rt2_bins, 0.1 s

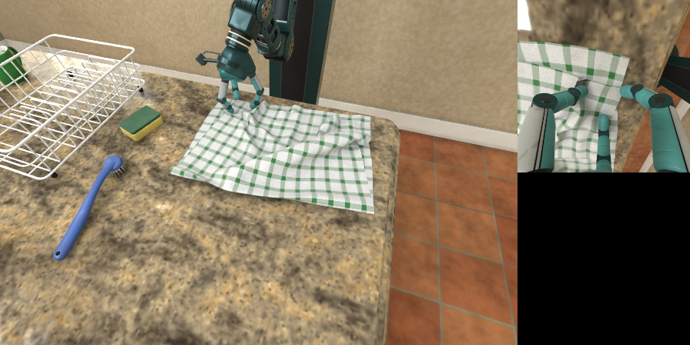R 426 -33 20, 0 0 -100, -92 39 0, 56, tips 0 -36 153, 32 19 153, -31 18 153. Camera 988 247 498, -57 -24 -79, -34 94 -4

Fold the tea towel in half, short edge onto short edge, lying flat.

0 131 132 135 128 128 130 85 128 121 128 134 131 127 122 132 128
